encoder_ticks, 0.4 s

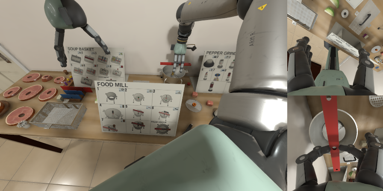R joints -42 142 13 72 -62 49 -39, 567 -516 182, -4 3 -100, -86 51 5, 19, tips 0 -21 129, 23 82 143, 0 16 131, -23 83 143. L joints 148 -6 -127 68 -83 68 -123, 520 -1 395, 0 0 -100, 0 -100 0, 126, tips 0 76 145, 23 -74 147, 0 -74 147, -23 -74 147. Torso joints 705. Base. Camera 125 -37 566, 57 -29 -77, -45 -89 0
1565,3668,2200,2868,1344,2601,1605,19,0,-21,129,23,82,143,0,16,131,-23,83,143,3734,1975,603,2817,1099,2826,649,126,0,76,145,23,-74,147,0,-74,147,-23,-74,147,705,0,0,2048

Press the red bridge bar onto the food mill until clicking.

1561,3658,2206,2876,1353,2586,1614,4,0,-17,127,23,81,143,0,11,129,-23,83,142,3734,1976,602,2817,1099,2826,648,126,0,76,145,23,-74,147,0,-74,147,-23,-74,147,705,0,0,2048
